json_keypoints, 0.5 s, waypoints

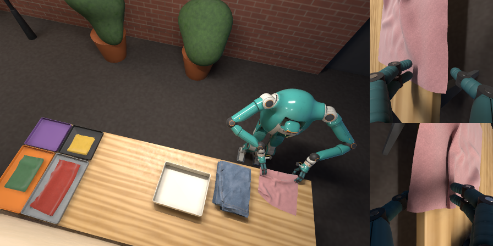R 452 -108 802, 60 38 -70, 74 5 67, 66, tips 0 -42 146, 12 41 147, -12 41 147. L 446 168 797, 63 -33 -70, -75 -1 -67, 66, tips 0 42 145, 12 -41 146, -12 -41 147. Base. Camera 1094 -736 2483, -48 -6 -87, -23 97 5
{"right": {"points": [380.1, -153.6, 886.2, 420.4, -109.7, 773.5, 484.3, -105.3, 830.8], "thumb": [0.0, -42.3, 145.7], "index": [11.5, 40.6, 146.6], "middle": [-11.5, 40.8, 146.6]}, "left": {"points": [371.0, 208.0, 881.4, 414.5, 167.5, 768.6, 478.5, 168.2, 825.7], "thumb": [0.0, 42.2, 145.3], "index": [11.5, -40.6, 146.5], "middle": [-11.5, -40.8, 146.6]}, "base": [0.0, 0.0, 0.000]}

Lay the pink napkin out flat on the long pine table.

{"right": {"points": [386.5, -153.6, 907.1, 426.7, -109.7, 794.3, 490.7, -105.2, 851.8], "thumb": [0.0, -42.9, 145.6], "index": [11.5, 40.3, 146.6], "middle": [-11.5, 40.6, 146.8]}, "left": {"points": [376.6, 209.0, 900.1, 419.8, 168.5, 787.0, 484.4, 169.2, 844.6], "thumb": [0.0, 43.0, 145.6], "middle": [-11.5, -41.1, 145.8]}, "base": [0.0, -0.4, 0.000]}
